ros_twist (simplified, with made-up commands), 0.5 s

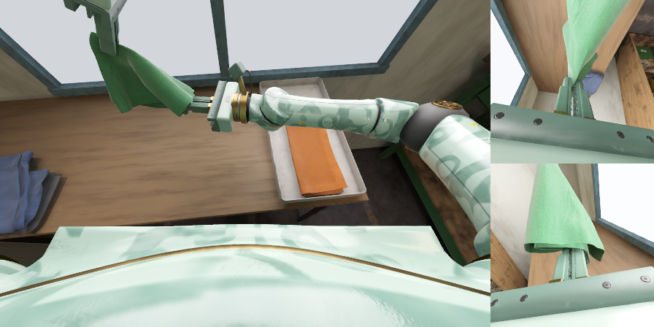R 433 140 1058, 17 98 -8, 99 -17 2, 2. L 436 230 1196, 2 49 -87, -100 2 -1, 5. Base. Head 0 64. Camera 117 0 1385, 44 0 -90, 0 -100 0

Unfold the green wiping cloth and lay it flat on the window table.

right_twist: {linear: {x: 0.008, y: -0.043, z: 0.021}, angular: {x: -0.63, y: -0.08, z: 0.09}}
right_gripper: {position: 0.002}
left_twist: {linear: {x: -0.001, y: 0.022, z: -0.069}, angular: {x: -0.47, y: -0.02, z: 0.10}}
left_gripper: {position: 0.004}
cmd_vel: {linear: {x: 0.000, y: 0.000}, angular: {z: 0.000}}
head: {pan: 0.00, tilt: 0.00}
